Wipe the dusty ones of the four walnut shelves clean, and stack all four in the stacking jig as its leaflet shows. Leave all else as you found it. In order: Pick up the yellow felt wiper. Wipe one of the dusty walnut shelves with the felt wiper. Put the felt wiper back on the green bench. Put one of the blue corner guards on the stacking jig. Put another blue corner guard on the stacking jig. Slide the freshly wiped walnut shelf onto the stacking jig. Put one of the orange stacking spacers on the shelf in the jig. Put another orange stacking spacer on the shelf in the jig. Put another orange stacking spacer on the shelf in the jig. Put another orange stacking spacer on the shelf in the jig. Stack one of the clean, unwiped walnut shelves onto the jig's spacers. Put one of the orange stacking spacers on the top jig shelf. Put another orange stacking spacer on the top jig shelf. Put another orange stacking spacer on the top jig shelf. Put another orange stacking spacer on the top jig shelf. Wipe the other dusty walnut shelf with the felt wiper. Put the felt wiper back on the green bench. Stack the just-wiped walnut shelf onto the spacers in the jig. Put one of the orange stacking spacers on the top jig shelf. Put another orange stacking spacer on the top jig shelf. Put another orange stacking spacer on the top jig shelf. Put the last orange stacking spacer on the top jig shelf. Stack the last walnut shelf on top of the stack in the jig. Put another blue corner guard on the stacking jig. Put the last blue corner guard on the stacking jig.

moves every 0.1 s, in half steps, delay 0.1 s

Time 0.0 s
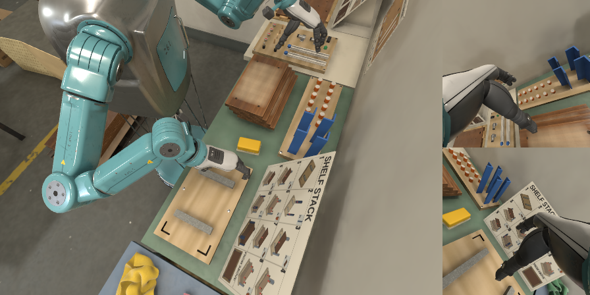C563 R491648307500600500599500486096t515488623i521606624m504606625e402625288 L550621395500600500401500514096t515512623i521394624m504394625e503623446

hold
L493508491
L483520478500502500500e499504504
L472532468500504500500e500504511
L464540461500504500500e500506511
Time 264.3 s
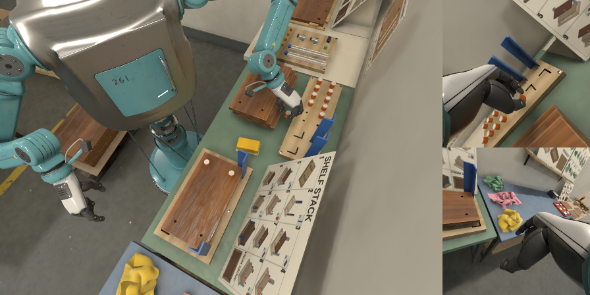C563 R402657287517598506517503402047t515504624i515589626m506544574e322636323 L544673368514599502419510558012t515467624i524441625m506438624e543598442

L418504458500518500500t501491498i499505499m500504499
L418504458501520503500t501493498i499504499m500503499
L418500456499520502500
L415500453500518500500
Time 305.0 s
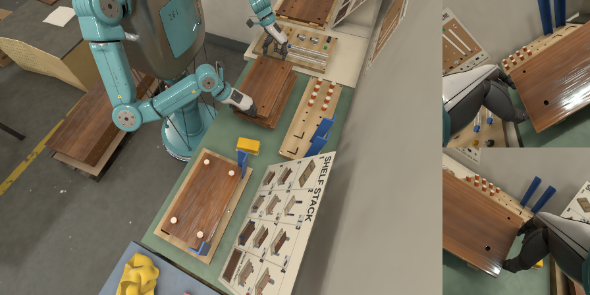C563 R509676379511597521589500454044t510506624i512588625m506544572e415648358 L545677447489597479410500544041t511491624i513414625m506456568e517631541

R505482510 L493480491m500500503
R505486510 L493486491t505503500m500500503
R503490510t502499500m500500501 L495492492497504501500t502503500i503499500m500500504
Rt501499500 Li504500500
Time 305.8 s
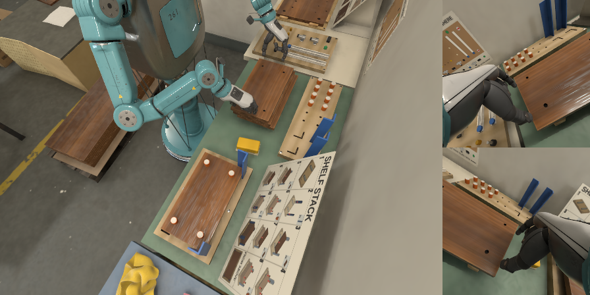C563 R509674379511597521588500453046t515505624i517589626m506544574e416648358 L544674447489597479410500543048t515496625i516411625m506457574e518631541

Ri499500500 Li499500500
R501502498
R502504494500498500500 L505504504
R501508492i499500500 L509510505500502500500
R502514488501498498500 L511516506498504499500
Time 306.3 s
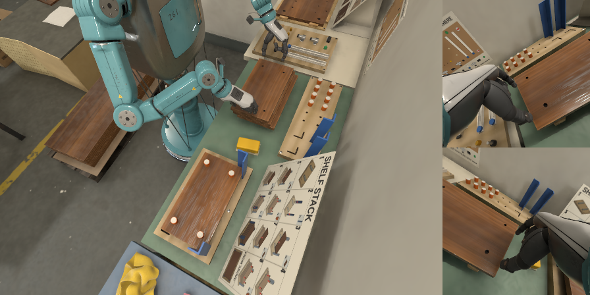C563 R510675379511597521589500454047t515505624i516589626m506544574e415648358 L545675447489597479410500544048t515496625i516411625m506457574e518630542

R502518488503496499500 L511518506
R502522490 L507520505
R500524494 L505520504
R499522497 L502520501
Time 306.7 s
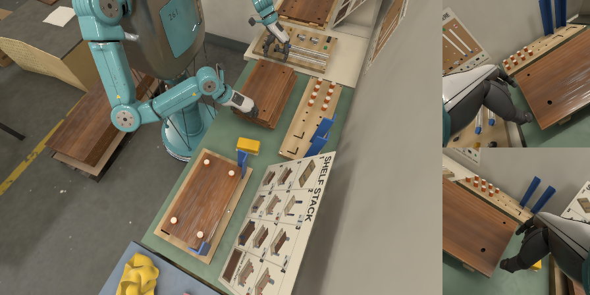C563 R510679376511597523590500456047t515505624i515589626m506544574e414648357 L547679448489597478411500545048t515496625i515411625m506457574e516631543

R500516500 L500520500
R502512501 L501516498
R502508501 L501508498
R500504500 L501504498
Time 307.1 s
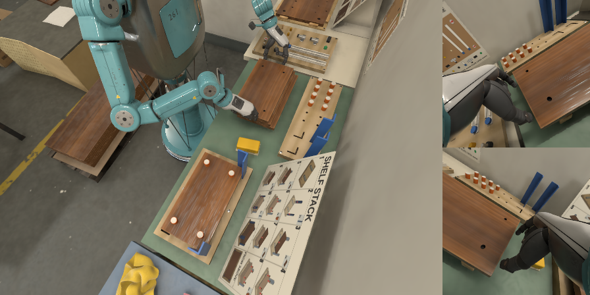C563 R510682376511597523590500456047t515505624i515589626m506544574e413648358 L547682448489597478411500545048t515496625i515411625m506457574e516632542

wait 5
L499500502
hold
hold
R499506502 L500504500
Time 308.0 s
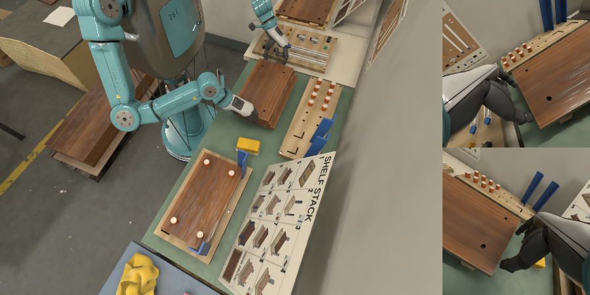C563 R510682376511597523590500456047t515505624i515589626m506544574e413648358 L547683448489597478411500545048t515496625i515411625m506457574e516632542

R501510503 L500506500
hold
hold
hold
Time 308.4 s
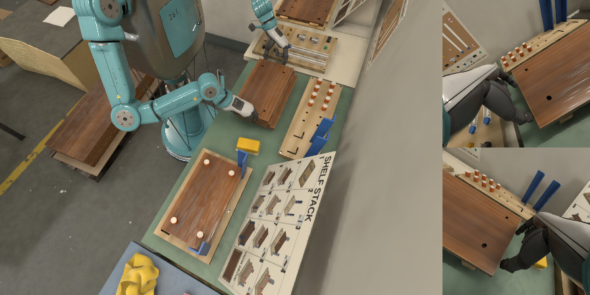C563 R510684377511597523590500456047t515505624i515589626m506544574e413649359 L547683448489597478411500545048t515496625i515411625m506457574e515633542

R501502503 L497500497
R503502508 L494500493
R505500510 L493500489
R506500513 L493500489
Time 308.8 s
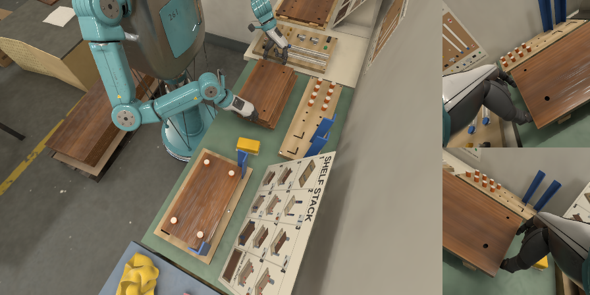C563 R511684377511597522590500455047t514505624i514589626m506544574e414649359 L546683447489597479411500545048t514496625i515411625m506457574e515633541

R508500514 L494500487
Ri502500500 L493500489t503499500i501499501
R505500510t504500501 L495502490497502501500
R504500512t505500501i504500500 Lt505499500
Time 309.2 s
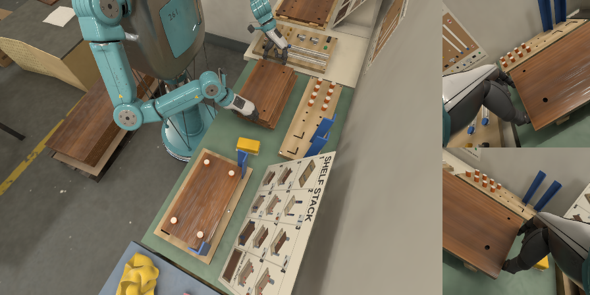C563 R511684378511597522589500455047t512504624i513589625m506544574e414650360 L546683447490597479411500545048t511496624i513411625m506457574e515634540

Rt506500501 L495502490t506499499i503499500
Ri505501500 Lt507498500
R506500513t507500500 Lt508498500i504499500
Rt508500500i505500501
Ri505500501 Lt509498501i505499501
Rt509500500i506500501 L493500489
Lt509498501
R506498513t509500500 Lt509497501
